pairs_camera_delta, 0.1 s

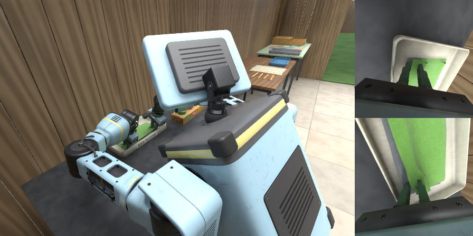R -147 61 1122, -25 70 66, -73 -59 35, 19. L -278 147 983, -25 70 67, -73 -59 34, 19. Base. Camera 646, -3 -86 -51

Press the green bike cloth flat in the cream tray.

R: position x=+3 y=-11 z=-9 | L: position x=+3 y=-10 z=-9
